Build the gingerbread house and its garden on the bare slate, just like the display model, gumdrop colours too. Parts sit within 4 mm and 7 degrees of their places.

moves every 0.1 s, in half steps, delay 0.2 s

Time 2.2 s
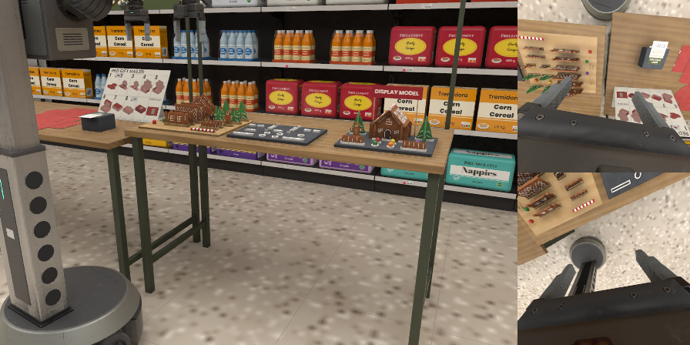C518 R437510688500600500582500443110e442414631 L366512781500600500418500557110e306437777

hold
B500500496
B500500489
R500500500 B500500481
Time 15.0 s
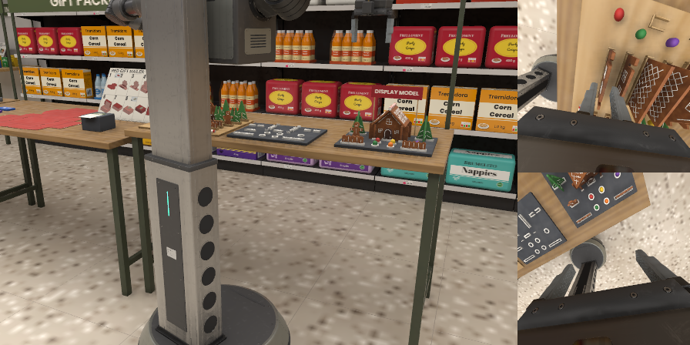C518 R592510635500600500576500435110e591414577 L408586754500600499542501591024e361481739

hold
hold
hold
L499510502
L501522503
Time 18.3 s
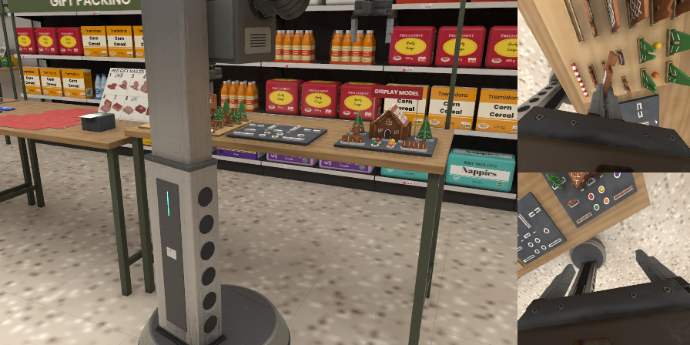C518 R592510635500600500576500435110e591414577 L450572746500600500583500556005e394477756

L611500477501532498500e617496511
L611500477500534500500
L611498477500534500500
L611498477498532499500
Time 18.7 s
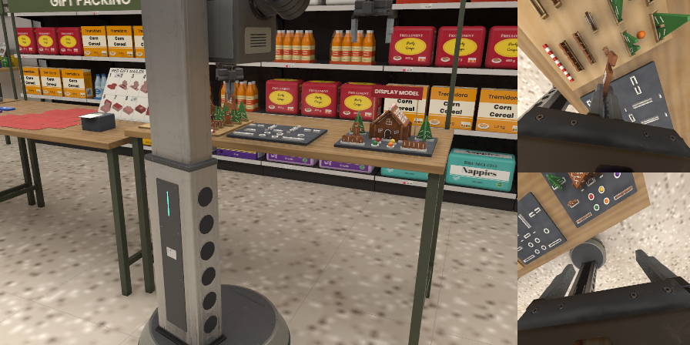C518 R592510635500600500576500435110e591414577 L473572741500600500594500535005e419477760

L609500476499532497500
L607500476501532498500
L605500475501532498500e602494467
L607500476500534500500
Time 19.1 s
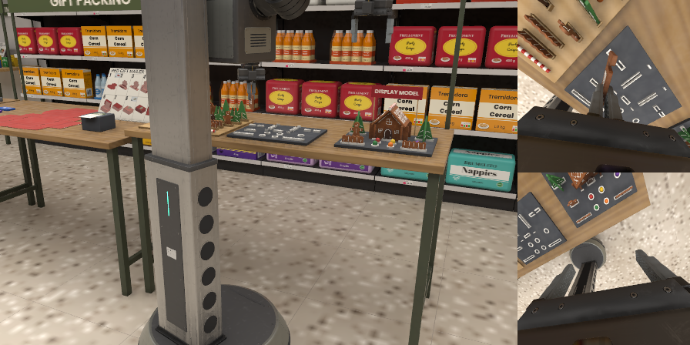C518 R593510635500600500576500435110e591414577 L496572736500600500599500512005e443477758

L606504477500534500500
L607512476501534498500
L605520477501534498500
L595534480501534498500
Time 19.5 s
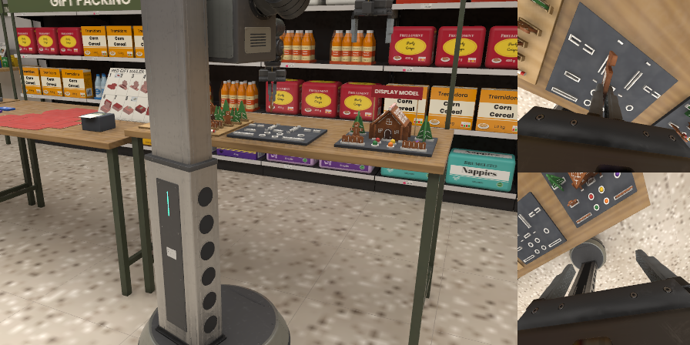C518 R592510635500600500576500435110e591414577 L518573731499600499599501487005e464477750

L581548483503534499500
L553558490503526499500
L527560495501518498500
L508552501501510498500
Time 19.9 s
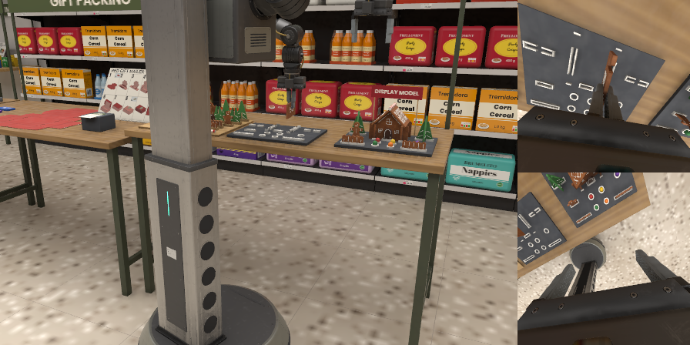C518 R593510635500600500576500435110e591414577 L537581727499600500593500464005e482482737

L499536504501506498500
hold
L498504499
hold
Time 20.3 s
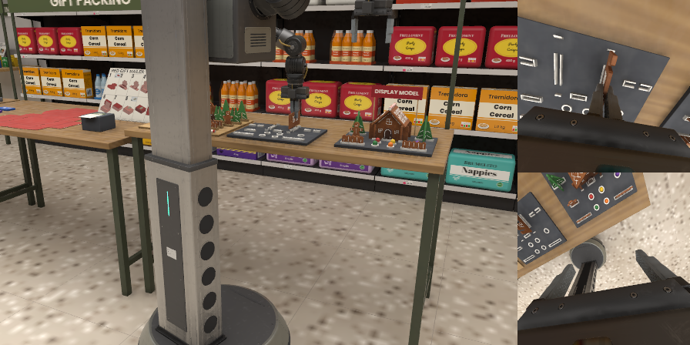C518 R592510635500600500576500435110e591414577 L539590727500600500590500457005e487489733

hold
hold
L498500499
L497502497
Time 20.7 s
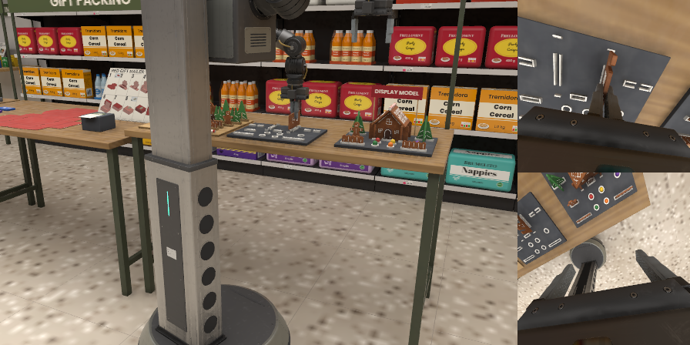C518 R593510635500600500576500435110e591414577 L539590726500600500590500457005e486489733

L497506497
L499510497
L500512500
L500512500
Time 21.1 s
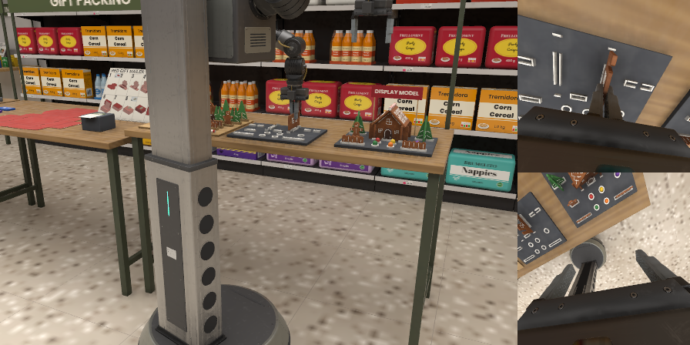C518 R592510635500600500576500435110e591414577 L539591726500600500590500457005e486490733

L500512500
L500510500
hold
L500502500
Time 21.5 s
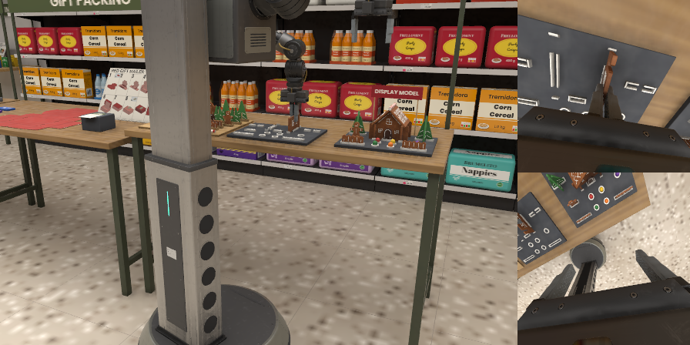C518 R592510635500600500576500435110e591414577 L539594726500600500590500457005e487492732

L500502500500500500500
hold
hold
L500500500
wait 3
L500500500500500500515
hold
hold
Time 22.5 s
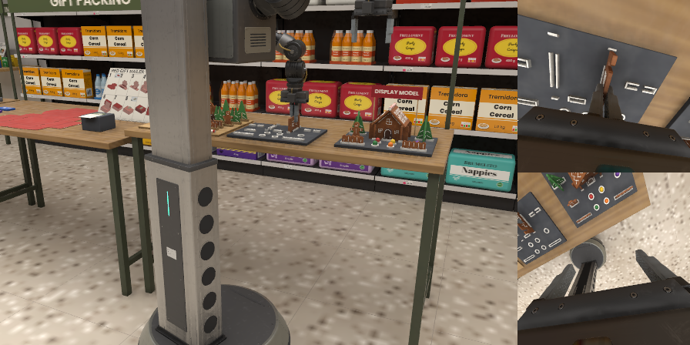C518 R592510635500600500576500435110e591414577 L539594726500600500590500457005e487492732

hold
hold
hold
L498484499
L498470499500500500504
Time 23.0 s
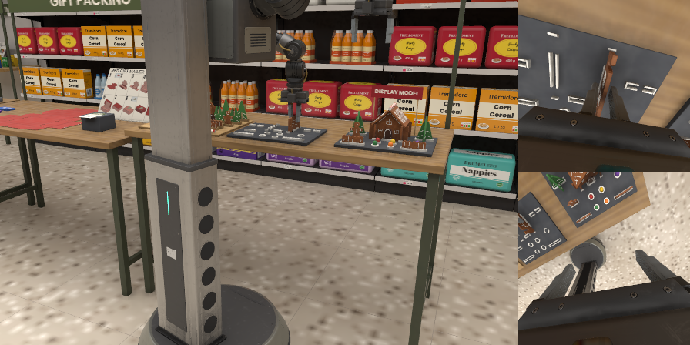C518 R592510635500600500576500435110e591414577 L539594726500600500590500457020e487492731

L498460499500498500500
L493462502500496500500
L473470509500488500500
L447482517500480500500
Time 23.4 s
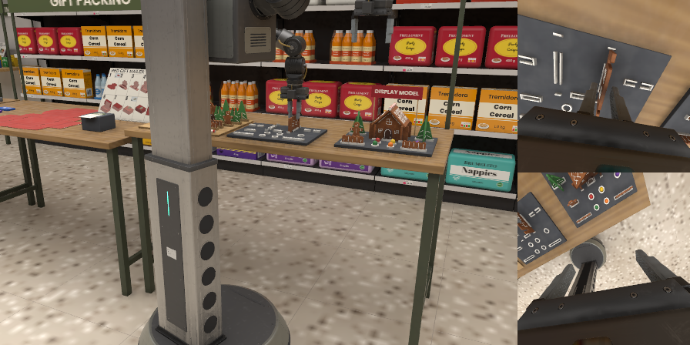C518 R592510635500600500576500435110e591414577 L538589726500600500591500458024e486489733

L417488527500470500500
L398490533500464500500
L387492535500462500500
L388494533497464501500e394492555
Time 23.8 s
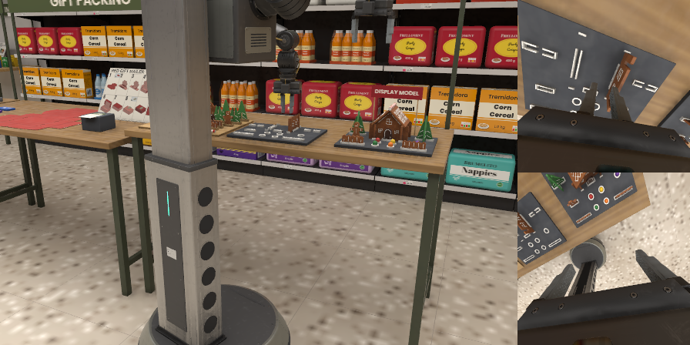C518 R593510635500600500576500435110e591414577 L529584729500600500595500470024e477486742

L386494532497462501500e397492547
L390494532499462502500
L390496532499462502500
L391498536500462500500
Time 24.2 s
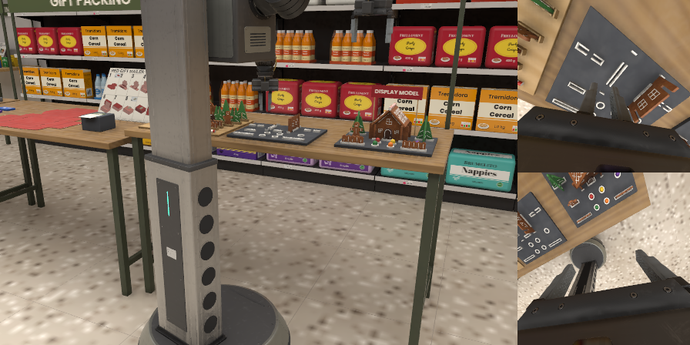C518 R592510635500600500576500435110e591414577 L505583736501600500600499497024e455484754

L389500536500462500500
L389500536500462500500
L389496536499462502500e385490505
L389494536499462502500e388488497
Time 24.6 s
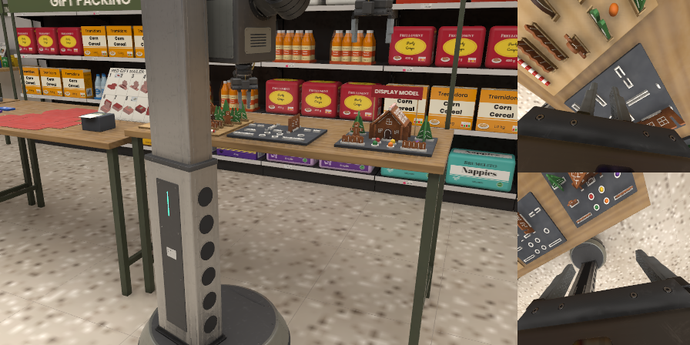C518 R592510635500600500576500435110e591414577 L483582743501600500597499525024e431484759

L391494534500462500500e385490489
L388496533500462500500e387492482
L386496531499462502500
L387498529499462502500
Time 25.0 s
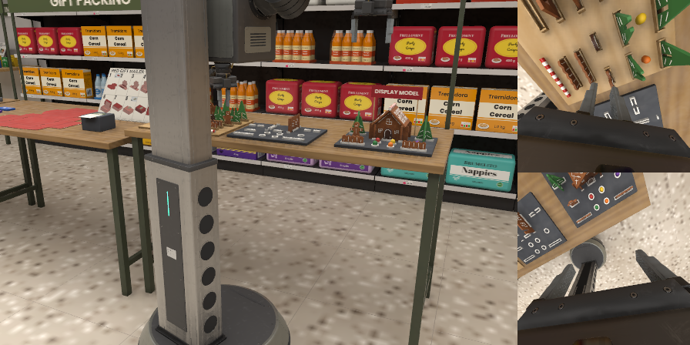C518 R592510635500600500576500435110e591414577 L460581751500600500587500550024e407483759

L389498529500462500500
L390496532500462500500
L395498531500462500500
L402502528500464500500
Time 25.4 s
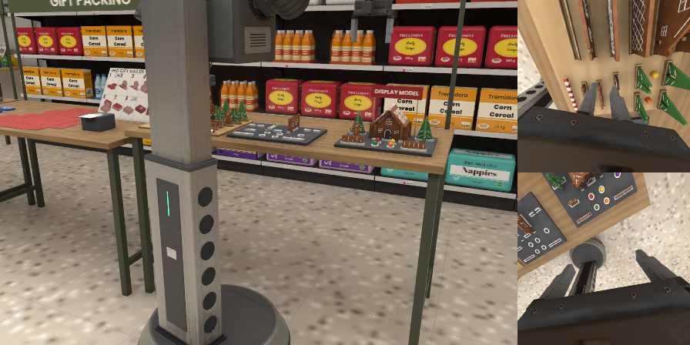C518 R592510635500600500576500435110e591414577 L436581757500600500570500572024e384481753

L421514522501470503500
L447524517501478503500
L473530509500486500500
L490526503500492500500
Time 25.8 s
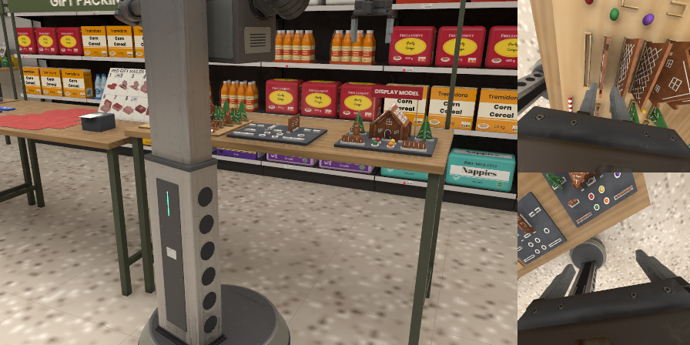C518 R592510635500600500576500435110e591414577 L416581763500600500549500587024e368481744

L498516499
hold
L501500498
hold
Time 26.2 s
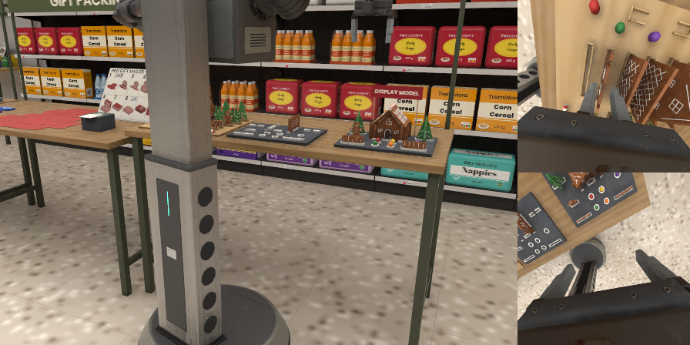C518 R592510635500600500576500435110e591414577 L413587764500600500543500590024e367483743

hold
L500510500
L502520501
L502528501
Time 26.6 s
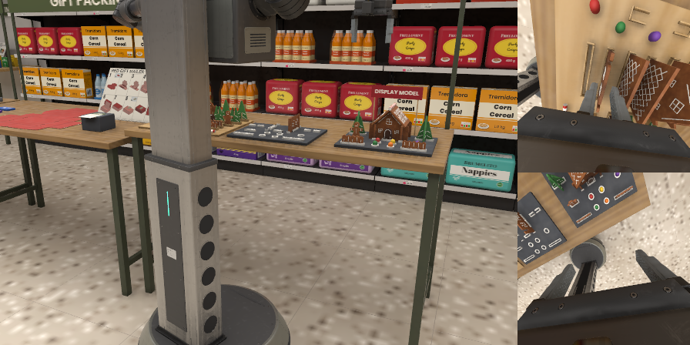C518 R592510635500600500576500435110e591414577 L413587764500600500543500590024e367483743

L502530501e515504510
L500526500
L500518500
L499510497
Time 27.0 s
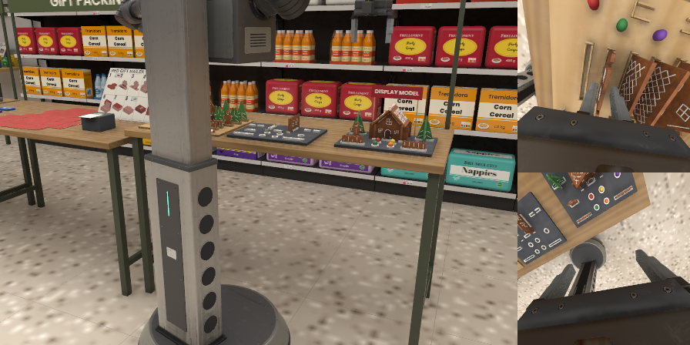C518 R592510635500600500576500435110e591414577 L413592764500600500543500590024e370484745

L500504500
hold
L500500500500500500476
hold
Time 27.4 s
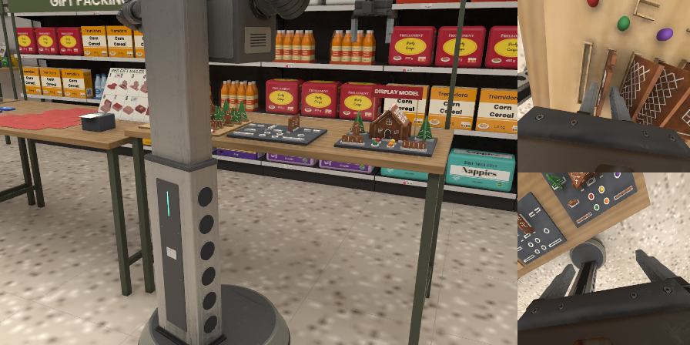C518 R592510635500600500576500435110e591414577 L413595764500600500543500590024e371485746

hold
hold
hold
hold
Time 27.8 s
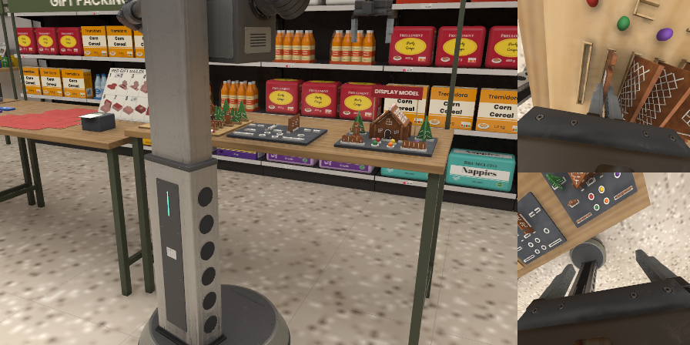C518 R592510635500600500576500435110e591414577 L413595764500600500543500590005e371485746

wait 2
L500484500
L500466500
L503442499500506500500
L503424497500514500500
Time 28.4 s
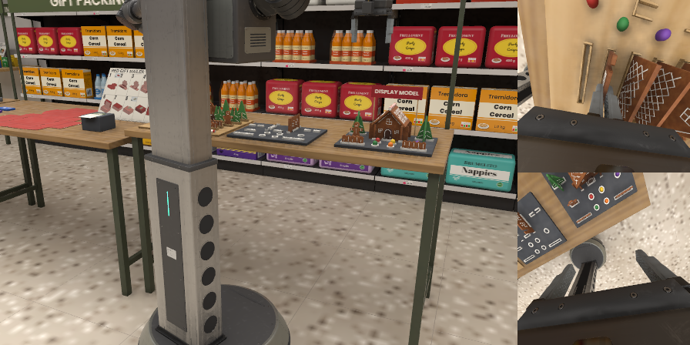C518 R592510635500600500576500435110e591414577 L413593764500600500543500590005e370484745

L513410494500524500500
L525406490500530500500
L548422486500536500500
L568448483497538501500
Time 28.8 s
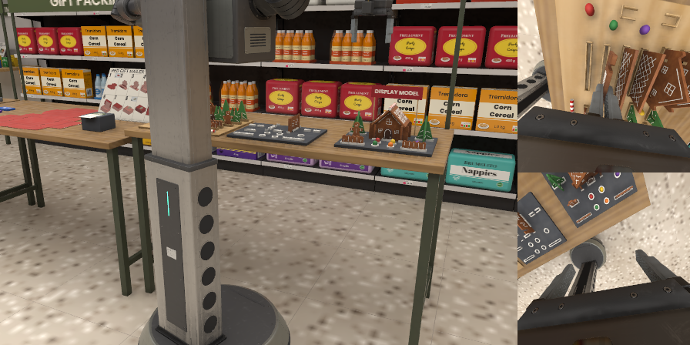C518 R592510635500600500576500435110e591414577 L415576763500600501554499584005e365480742

Re501500498 L587470479497540501500e567482544
L598484478500540500500
L603500474500540500500
L607510469500540500500
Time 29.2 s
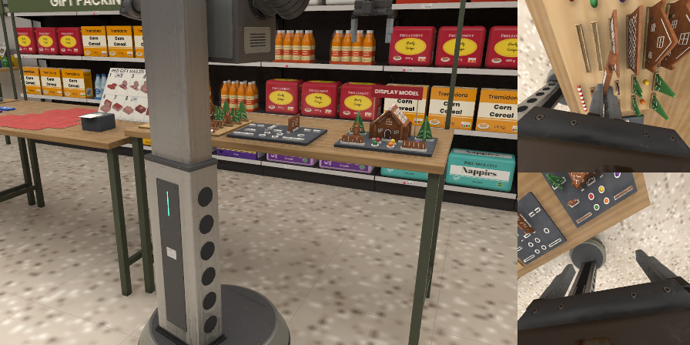C518 R592510635500600500576500435110e591414577 L429566760500600500575500567005e373476747

L610514468500540500500
L608514472500540500500
L611518471498540499500e617504524
L611520471498540499500e620504517
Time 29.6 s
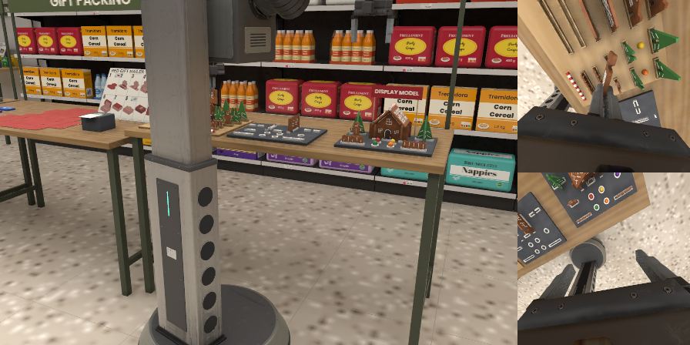C518 R592510635500600500576500435110e591414577 L452568754499600500590500543005e394476756

L611518471501540498500
L613516471501540498500
L610516474501538498500
L606518473500538500500
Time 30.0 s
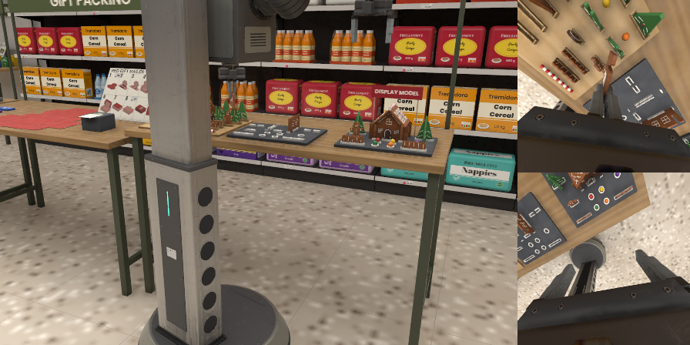C518 R592510635500600500576500435110e591414577 L475572748500600500599500515005e419478760

L605520470500540500500
L604524468501540498500e608508474
L598528470501538498500e604512468
L591532474501538498500
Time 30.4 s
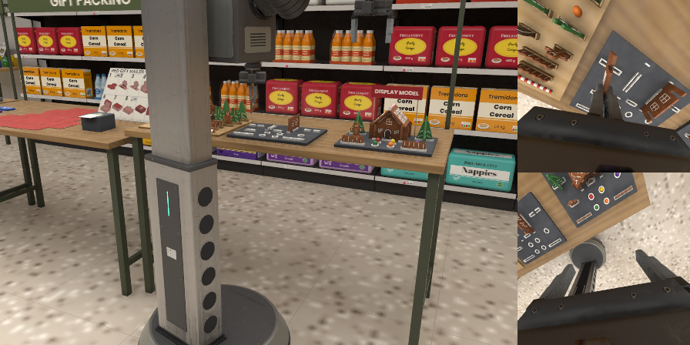C518 R592510635500600500576500435110e591414577 L497576742499600499599501486005e442481758

L570540479501532498500
L545546489501524498500
L520542497501516498500
L504530500
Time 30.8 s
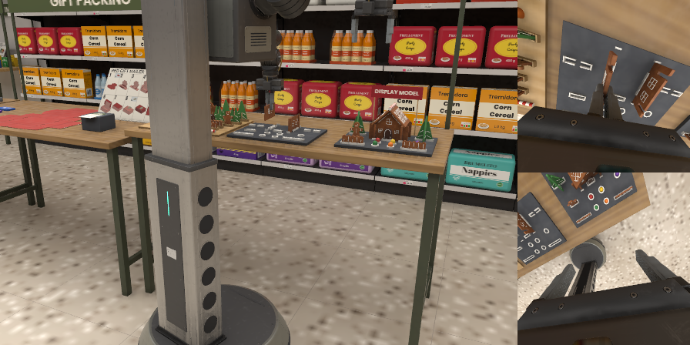C518 R593510635500600500576500435110e592414577 L514584737500600500593500462005e461485751

L497516501
L498506499500500500500
hold
hold
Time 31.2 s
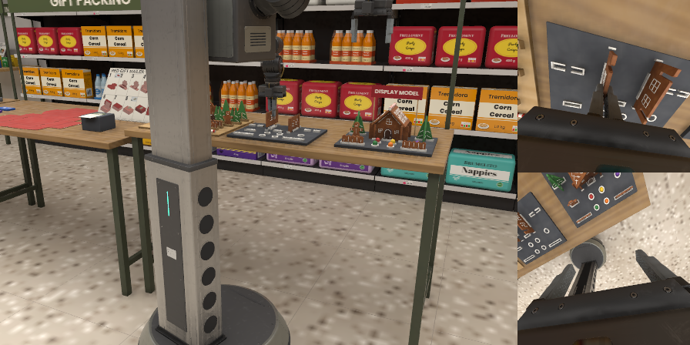C518 R592510635500600500576500435110e592414577 L516590737500600500591500457005e465489748

hold
L500500500
L502504501502500501500
L502508501
L500512500
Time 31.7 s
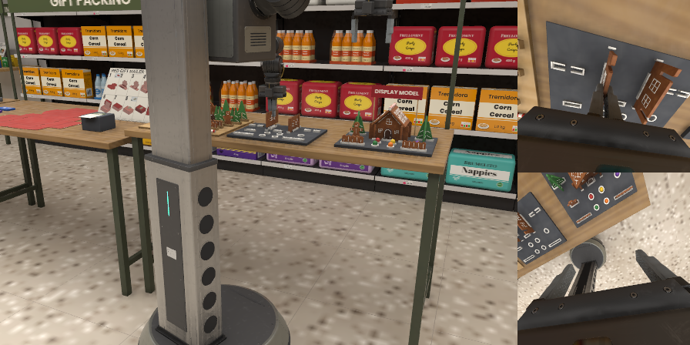C518 R592510635500600500576500435110e592414577 L516590736500600500590500457005e465489748

L500512500
L500512500
L499510502
L499508502
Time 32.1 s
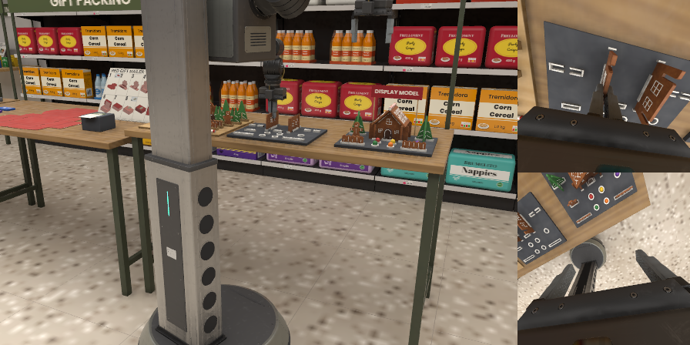C518 R593510635500600500576500435110e592414577 L516592736500600500590501457005e466491748

L499504502
hold
hold
L498500499500500500515
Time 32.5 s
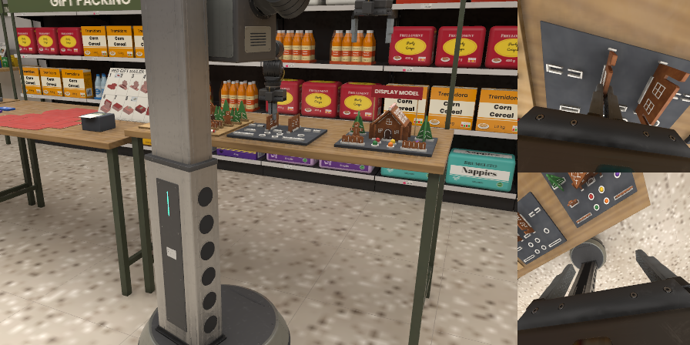C518 R592510635500600500576500435110e592414577 L516594737500600500590500457005e466492747

hold
hold
hold
L500500500
hold
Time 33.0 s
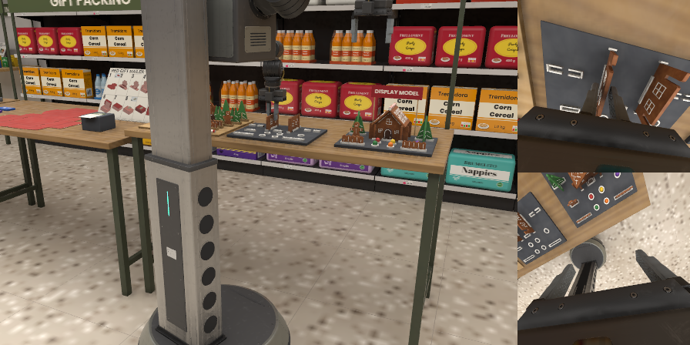C518 R592510635500600500576500435110e592414577 L516594737500600500590500457020e465492748

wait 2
L500484500
L501468498500500500504
L502458501500498500500
L497462501498492499500
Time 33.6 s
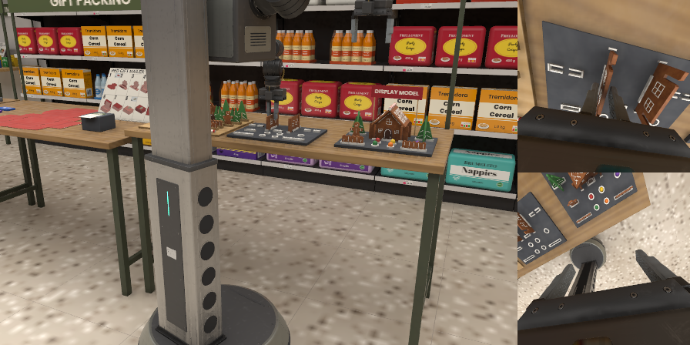C518 R592510635500600500576500435110e592414577 L516592737500600500590500457020e465491748

L486472508496482499500
L474482514496474499500
L465490521496466499500
L461492526494462498500
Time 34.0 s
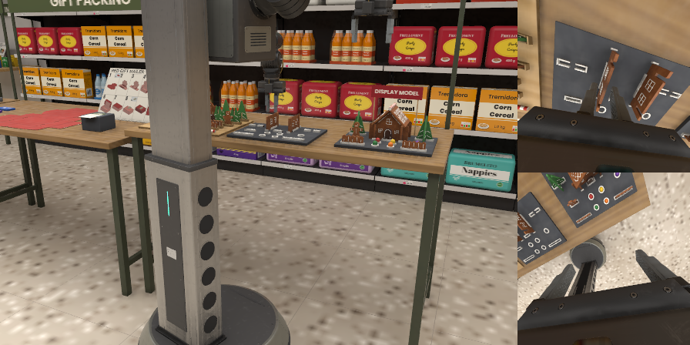C518 R593510635500600500576500435110e592414577 L515585738501600499594499465024e463487750

L461494526492460497500
L459494525494460498500
L458494527494460498500
L457494529494460500500e445494516
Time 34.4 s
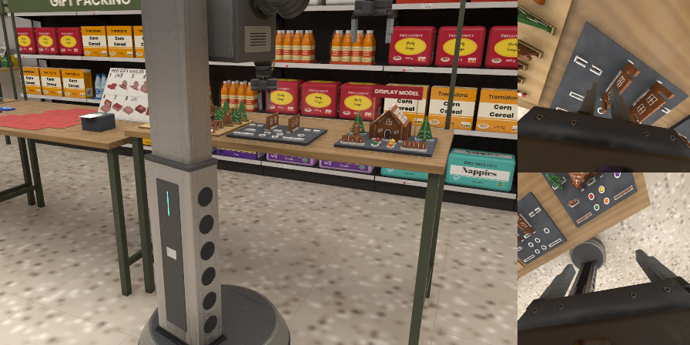C518 R592510635500600500576500435110e592414577 L507583743503600496600497492024e452487754

L457494529494460500500
L458494527494460498500
L458494527494460498500
L458494527494460498500
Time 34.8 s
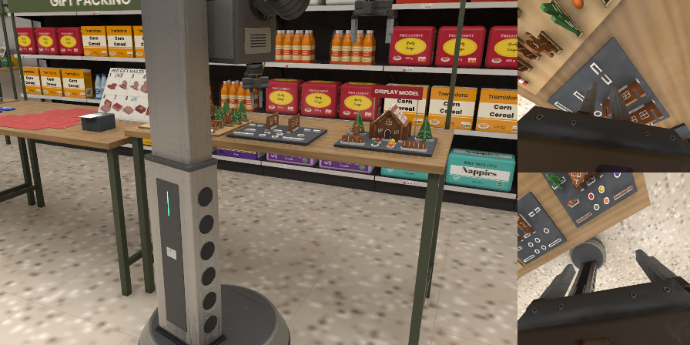C518 R592510635500600500576500435110e591414577 L498582749506600493598496521024e441487758

L458494527494460498500
L458494527494460498500
L458494527494460498500
L458496527494462498500
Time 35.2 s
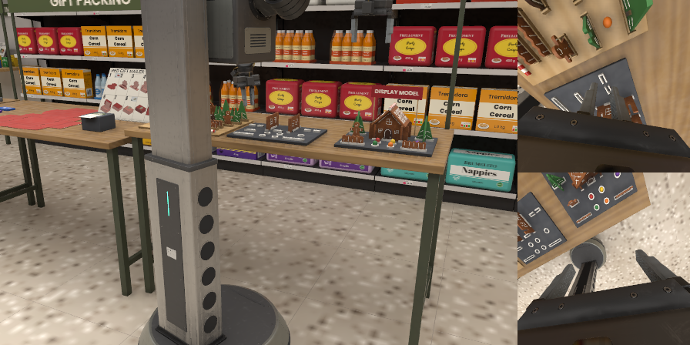C518 R592510635500600500576500435110e591414577 L489581754510599491587496549024e428487759

L458498527494460498500
L460498528494460498500
L460500528494460498500
L462500527494462498500
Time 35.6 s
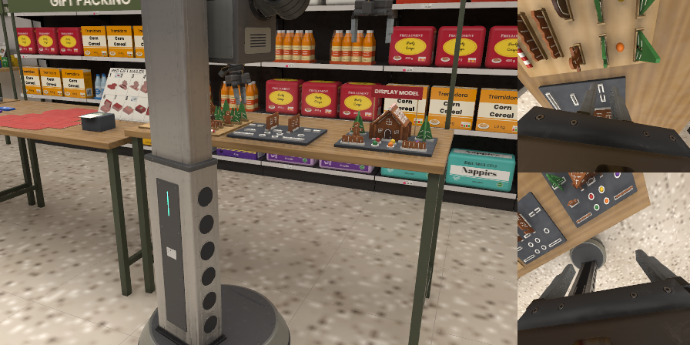C518 R592510635500600500576500435110e591414577 L480580760514599491570497572024e417488759

L466504522494466498500
L474506518496472499500e472498496
L487512512498482499500
L498514506498492499500
